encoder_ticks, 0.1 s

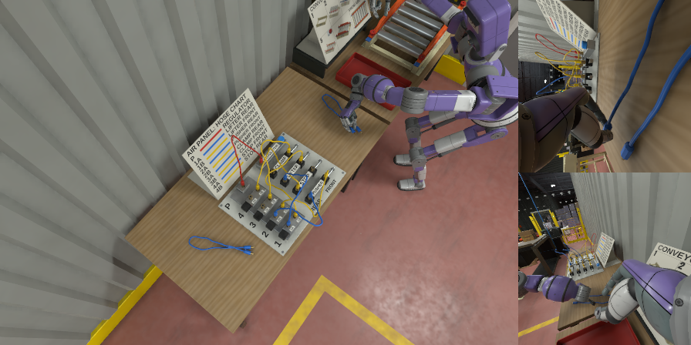R joints 116 59 -39 92 113 -87 36, 496 -202 1192, -23 64 -73, 94 34 0, 14, tips 15 27 124, 15 67 125, 7 44 74, -10 40 66. L joints 128 9 -124 71 68 -102 76, 584 184 856, -36 62 -69, -87 -50 0, 2, tips 15 -34 124, 16 -58 125, 7 -44 65, -10 -41 57. Torso joints 349. Base. Camera 959 1143 2370, 4 -43 -90, -100 -4 -2
3371,2714,1604,3090,3330,1062,2458,14,15,27,124,15,67,125,7,44,74,-10,40,66,3510,2147,635,2859,2820,893,2915,2,15,-34,124,16,-58,125,7,-44,65,-10,-41,57,349,0,0,2048

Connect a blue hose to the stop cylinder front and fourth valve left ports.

3370,2715,1604,3091,3330,1062,2458,13,15,26,125,15,67,125,7,44,75,-10,40,65,3544,2150,628,2895,2810,889,2881,0,16,-48,119,18,-45,120,7,-44,63,-10,-42,56,350,0,0,2048
